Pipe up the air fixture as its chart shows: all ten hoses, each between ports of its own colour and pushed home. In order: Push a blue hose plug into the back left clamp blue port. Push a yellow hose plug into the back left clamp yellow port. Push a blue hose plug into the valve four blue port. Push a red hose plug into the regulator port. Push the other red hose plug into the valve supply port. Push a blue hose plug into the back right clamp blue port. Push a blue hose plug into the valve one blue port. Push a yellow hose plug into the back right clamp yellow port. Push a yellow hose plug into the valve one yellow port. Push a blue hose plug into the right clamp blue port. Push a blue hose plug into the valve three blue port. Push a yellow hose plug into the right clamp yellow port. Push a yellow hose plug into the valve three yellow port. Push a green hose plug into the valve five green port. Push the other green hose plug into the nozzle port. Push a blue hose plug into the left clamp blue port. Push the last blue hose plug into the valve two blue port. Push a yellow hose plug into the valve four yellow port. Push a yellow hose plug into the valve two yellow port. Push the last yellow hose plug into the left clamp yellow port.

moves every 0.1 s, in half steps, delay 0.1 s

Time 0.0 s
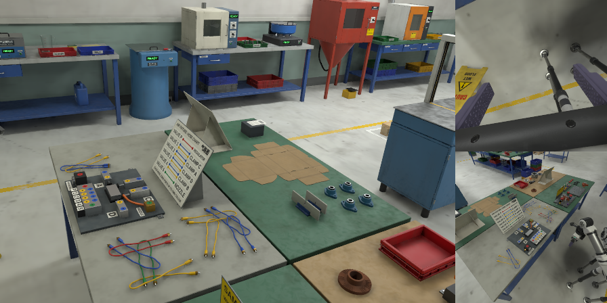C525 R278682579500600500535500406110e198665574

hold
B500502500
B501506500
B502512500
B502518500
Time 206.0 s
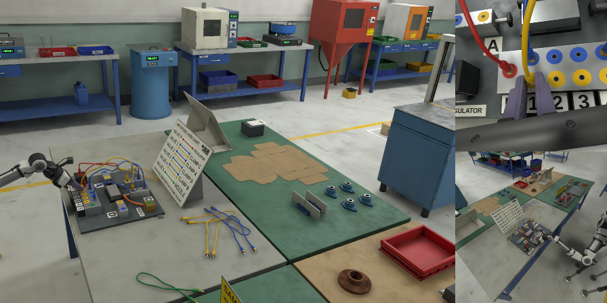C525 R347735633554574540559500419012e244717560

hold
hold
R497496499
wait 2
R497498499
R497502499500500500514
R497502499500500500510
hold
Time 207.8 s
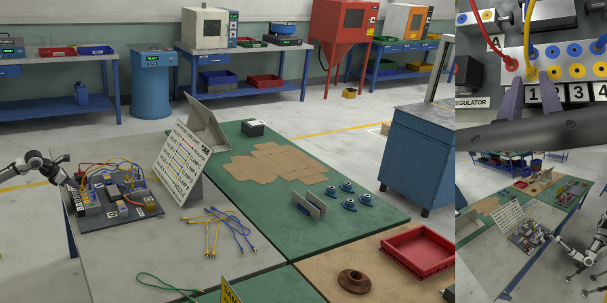C525 R342729630554574540559500419022e239715559

R474434480
R481446486e482474510
R488460492
R494478496
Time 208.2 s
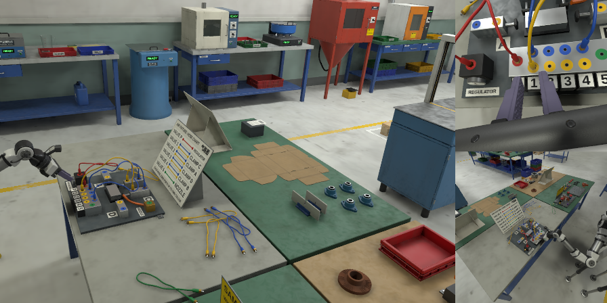C525 R337716627554574540559500419022e235710560

hold
hold
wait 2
R509488481495496498500
R521474461489492494500
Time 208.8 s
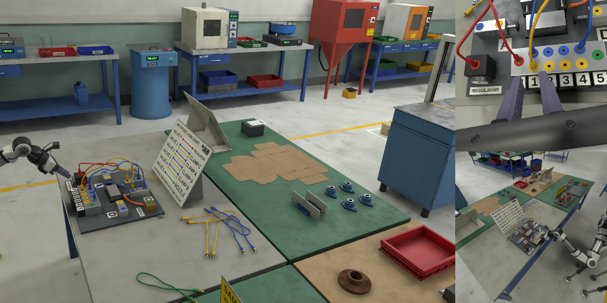C525 R337714625554574539560499420022e235710561

R534456436482488488500
R541446422479486485504e523496519
R548442413476486484500e530490525
R551442414474484485500
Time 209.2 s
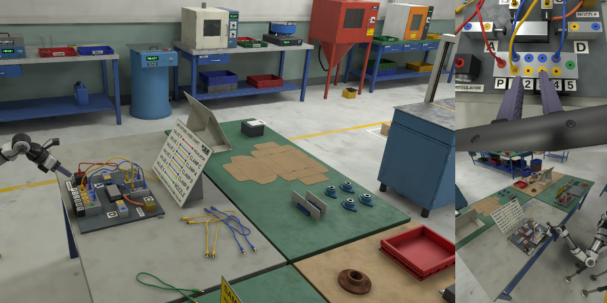C525 R344705613557574535565485426022e240709564

R552448416470484486500
R550458421469484487505
R551470425468484485500e548498521
R551480429466484486500e548502517
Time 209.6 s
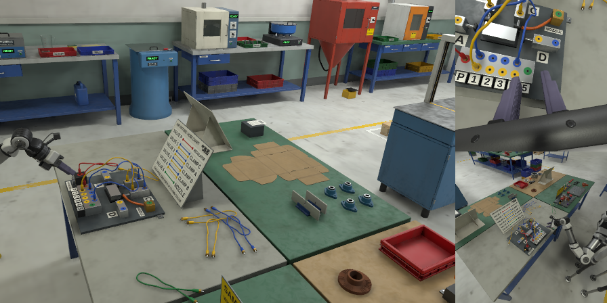C525 R354696596561574527571464439027e250708570

R555490434465486489500e551504513
R560494441466488490500e557508511
R565496449466488490500e560506510
R568496455464490491503e563504511
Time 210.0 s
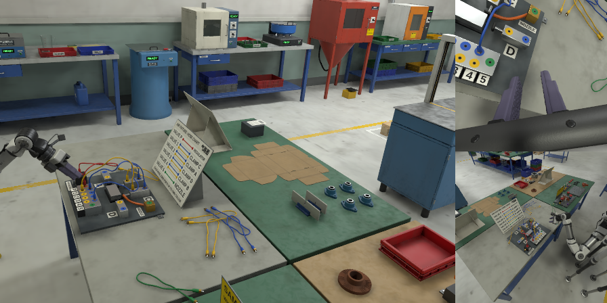C525 R368693582566574514572444460027e261709572

R570496460463490494500e563500511
R573496461464490496500e565496510
R575494462462490498500
R576496464462492498503
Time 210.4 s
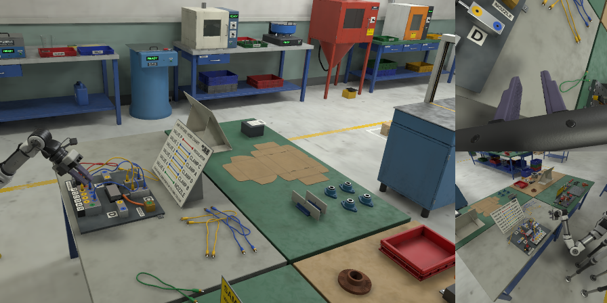C525 R382692574568574499572434481030e275708575

R575498467461492501497
R572498470462492503500
R573498472464492506500
R573498472464494508500e564478502
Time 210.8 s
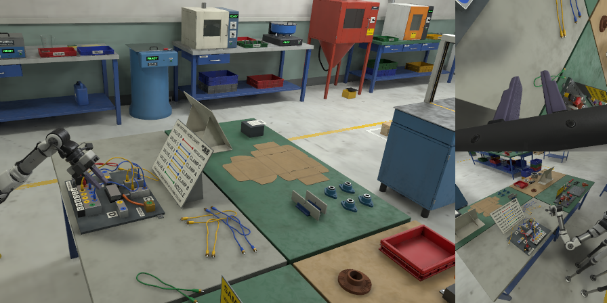C525 R396692569567573485574432501027e289706575

R572498470465492510500e563476500
R568498472465492510500e561478496
R568502470464492513505
R567506472465492515500
